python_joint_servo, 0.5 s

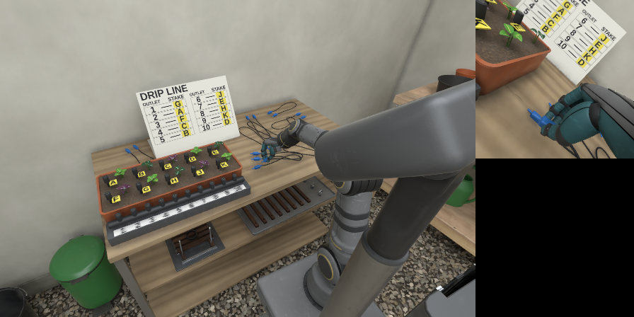R joints 6 7 -8 104 35 39 -41, 523 -30 912, 2 14 -99, 99 15 4, 7, tips 13 30 104, 18 49 105, 4 49 105. Torso joints 394. Base. Camera -146 396 1544, 71 -32 -63, -41 -91 0
arm.servo_j([0.101, 0.123, -0.144, 1.813, 0.604, 0.683, -0.721])
arm.gripper.move(0.007)
arm.move_thumb(0.013, 0.030, 0.104)
arm.move_index(0.018, 0.049, 0.105)
arm.move_middle(0.004, 0.049, 0.105)
torso.move(0.394)
base.move(0.000, 0.000, 0.000)

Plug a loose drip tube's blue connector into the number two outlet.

arm.servo_j([0.140, -0.029, -0.155, 1.774, 0.684, 0.742, -1.092])
arm.gripper.move(0.000)
arm.move_thumb(0.019, 0.064, 0.084)
arm.move_index(0.016, 0.025, 0.093)
arm.move_middle(0.004, 0.036, 0.098)
